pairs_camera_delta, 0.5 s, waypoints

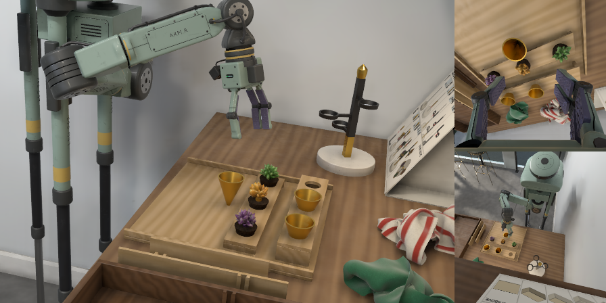R 49 -52 1245, 14 97 22, 63 -25 73, 81. Base. Camera 619, 9 -92 -39

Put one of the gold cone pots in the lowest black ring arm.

position x=-38 y=+59 z=-2 rotation rx=-0.1 ry=-3.4 rz=-1.5 | base forward=+0 left=+0 turn_left=+0.0
